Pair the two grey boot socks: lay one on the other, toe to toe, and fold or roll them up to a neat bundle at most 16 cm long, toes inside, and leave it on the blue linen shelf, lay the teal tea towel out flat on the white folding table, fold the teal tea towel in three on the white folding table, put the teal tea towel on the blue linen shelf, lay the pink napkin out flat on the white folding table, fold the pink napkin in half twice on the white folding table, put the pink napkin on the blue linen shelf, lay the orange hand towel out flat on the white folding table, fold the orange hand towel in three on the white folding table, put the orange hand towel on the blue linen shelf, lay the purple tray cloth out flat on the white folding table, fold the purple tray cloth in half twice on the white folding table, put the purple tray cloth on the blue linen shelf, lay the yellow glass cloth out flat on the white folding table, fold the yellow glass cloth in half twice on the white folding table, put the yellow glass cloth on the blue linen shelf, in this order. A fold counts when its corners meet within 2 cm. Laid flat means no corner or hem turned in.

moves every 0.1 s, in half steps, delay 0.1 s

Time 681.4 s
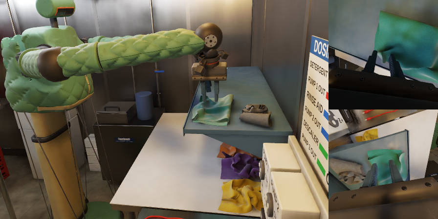C520 R534572472504599515403500526030e403527475 L542578533519594530479533408034e480534634

R501504517496498502500 L513480522474504506503
R503504515496500502500 L513480522474504506500
R503504515497500500500 L512480520475504508500
R501502514497500500500 L512482520478504507500
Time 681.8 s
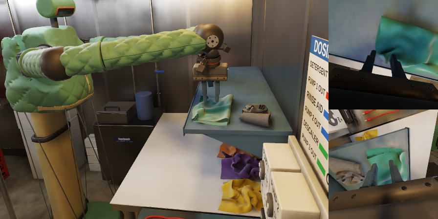C520 R535573475503599512403499526030e404527476 L546574537514598510474514404037e487536647

R501500511497500500500 L510486516482504506503
R501498508497500500500 L505490512486504504500
R498498506 L502494510490502502500
hold
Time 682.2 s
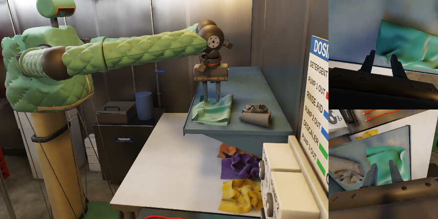C520 R535574477502599510403500525030e405527476 L548572540511599498472501404040e491539656

R497496503
hold
hold
L498496506
hold
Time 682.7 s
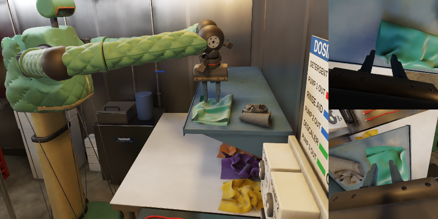C520 R535574477502599510403500525030e405527476 L548572540511599497472500404040e491540658

hold
hold
hold
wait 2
R492498506500500500504 L492498503500500497500e490498475
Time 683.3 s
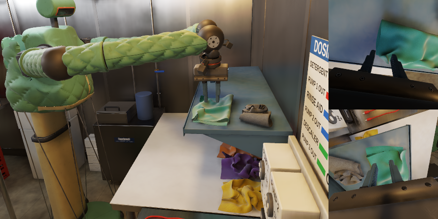C520 R535574477502599510403500525030e405527476 L548572540511599497472500404040e491540658

R485500511501500498500 L483498504498500493503
R479502516504500498500 L475498505495500488500
R472504521504500498503 L466498506493500484496
R465510523504500498500 L461502509493500481500
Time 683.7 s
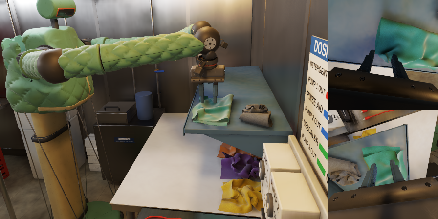C520 R532576479503599512403500525037e402529474 L544572540518598495472500404043e493539662

R463512521507500498500 L458504509493500478492
R469514521507498498500 L459506507492502475500
R475518520e503514500 L465508504492502475500
R483518517503500500500 L475508505493500478500
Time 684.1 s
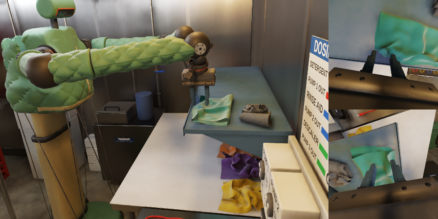C520 R525579483505599516403501525037e395531469 L536574541535593489471500404035e495541671

R488516514503500500504 L479510503493500481497
R490520512 L480514502494500479507
R491520511500500500500 L479516500494500476500
R491522508500500500497 L477518499491500477500
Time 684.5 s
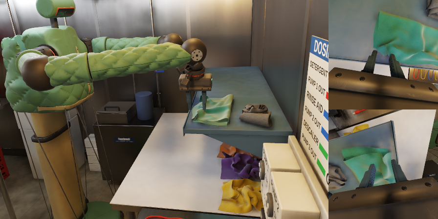C520 R523584485505598517403500525041e392533468 L532577541549586485471500404032e496543676

R489524509e519516508 L479522497491500477500e498516496
R492520509 L483520499493500478500
R495514509 L485518503496500480503
R498512506 L489516504496500486500
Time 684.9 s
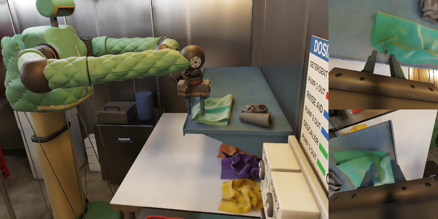C520 R522589486505598517403500525038e391535467 L528582540563575480471500404035e497544678

R499506504 L493506502497500492496
L496500502498500496500
L497498503
hold
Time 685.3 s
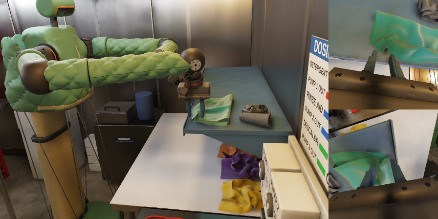C520 R522591486505598517403500525038e391536467 L527584540568571479471500404031e497546678

hold
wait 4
L500496503
hold
hold
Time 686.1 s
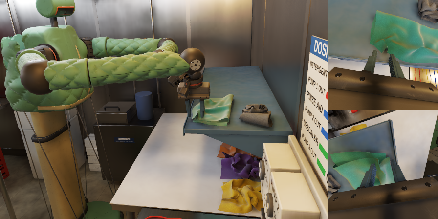C520 R522591486505598517403500525038e391536467 L527584540568571479471500404031e497546678

hold
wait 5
R497496503500500500492 L497498503
hold
hold
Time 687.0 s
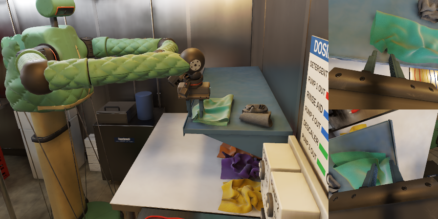C520 R522591486505598517403500525030e391536467 L527584540568571479471500404031e497546678

hold
R499496504499500502486
hold
hold
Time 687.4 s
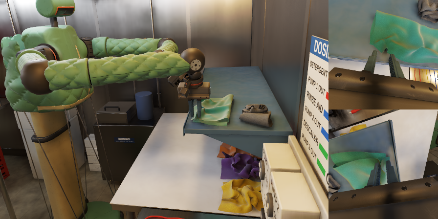C520 R522591486504598517403500525016e391536467 L527584540568571479471500404031e497546678

hold
R497496503498500499492
hold
hold
